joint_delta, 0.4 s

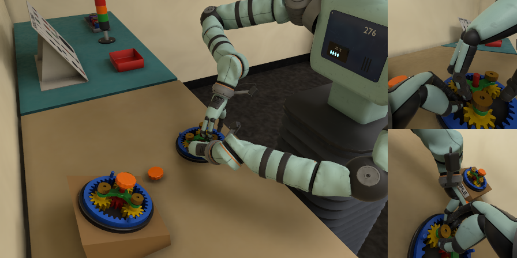R joints 52 61 -71 129 53 -74 84, 392 -137 67, 0 0 -100, 91 42 -1, 35, tips 13 15 105, 18 63 105, 3 64 106. L joints 49 15 -59 72 86 -40 32, 438 -137 16, -39 -57 -73, -81 58 -2, 0, tips 15 -31 104, 13 -48 105, 5 -37 62. Torso joints 333. Base. Camera 765 490 620, -35 -72 -60, -90 44 0

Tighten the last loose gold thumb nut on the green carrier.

R491491499485484514493501t500500500i500499500 L496493497485501502489501t492502500i499499500m500501500 B500500500
